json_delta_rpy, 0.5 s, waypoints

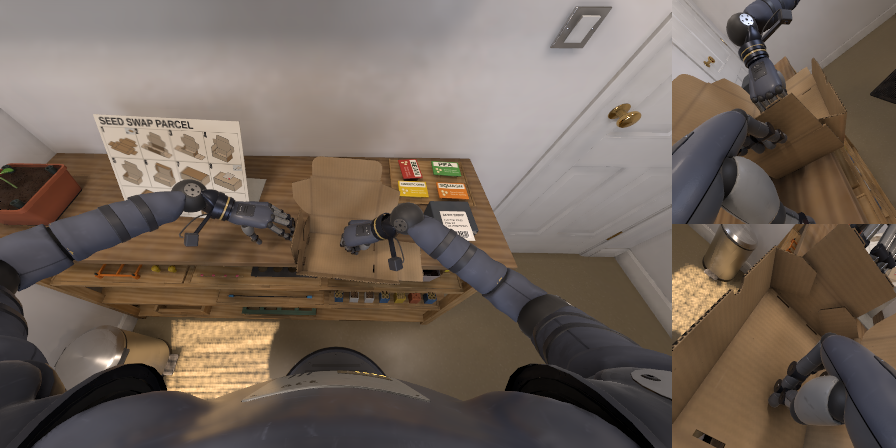R 451 -54 835, 12 0 -99, 12 99 1, 0, tips 14 53 121, 20 41 121, 7 53 124, -13 51 122, -28 53 110. L 451 167 907, 0 -29 -96, 0 96 -29, 84, tips 15 4 124, 21 -95 127, 4 -95 125, -13 -98 122, -28 -98 106. Base. Head 0 56. Camera 120 1 1465, 56 0 -83, 0 -100 0

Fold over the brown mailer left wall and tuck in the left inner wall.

{"right": {"position": {"x": -4.4, "y": -2.0, "z": -11.7}, "rotation": {"roll": -0.6, "pitch": 1.1, "yaw": 0.2}, "thumb": {"thumb_x": 6.6, "thumb_y": 28.7, "thumb_z": -18.9}, "index": {"index_x": -1.1, "index_y": -11.0, "index_z": -6.2}, "middle": {"middle_x": -1.5, "middle_y": -14.1, "middle_z": -5.1}, "ring": {"ring_x": 0.0, "ring_y": 0.2, "ring_z": 0.1}, "little": {"little_x": 0.5, "little_y": 0.4, "little_z": 0.0}}, "left": {"position": {"x": 2.3, "y": -11.8, "z": 5.3}, "rotation": {"roll": -1.1, "pitch": 0.0, "yaw": -1.4}, "grip": 0.23, "thumb": {"thumb_x": 3.0, "thumb_y": -50.4, "thumb_z": -7.0}, "index": {"index_x": 0.0, "index_y": 18.5, "index_z": 0.3}, "middle": {"middle_x": 0.1, "middle_y": 15.9, "middle_z": -1.0}, "ring": {"ring_x": 0.0, "ring_y": 4.1, "ring_z": 0.0}, "little": {"little_x": 0.1, "little_y": 3.7, "little_z": 2.0}}}
